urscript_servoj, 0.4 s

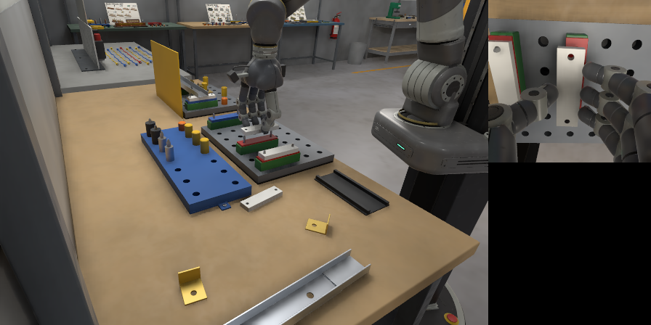R joints -10 14 -13 113 -15 62 47, 528 -18 972, 0 -3 -100, 38 -93 2, 25, tips 0 -26 175, 30 23 178, 0 23 178, -30 23 178. Torso joints 699. Base. Camera 677 758 1282, -12 -87 -48, -99 12 3
servoj([-0.1747, 0.2369, -0.2223, 1.9786, -0.2598, 1.0850, 0.8278])
rq_move(213)
set_thumb([0.000, -0.026, 0.175])
set_index([0.030, 0.023, 0.178])
set_middle([0.000, 0.023, 0.178])
set_ring([-0.030, 0.023, 0.178])
set_torso([0.699])
set_base([0.000, 0.000, 0.0000])

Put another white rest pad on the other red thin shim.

servoj([-0.1606, 0.2500, -0.2233, 1.9766, -0.2471, 1.0628, 0.8001])
rq_move(237)
set_thumb([0.000, -0.016, 0.173])
set_index([0.030, 0.018, 0.177])
set_middle([0.000, 0.019, 0.177])
set_ring([-0.030, 0.018, 0.177])
set_base([0.000, 0.000, -0.0002])
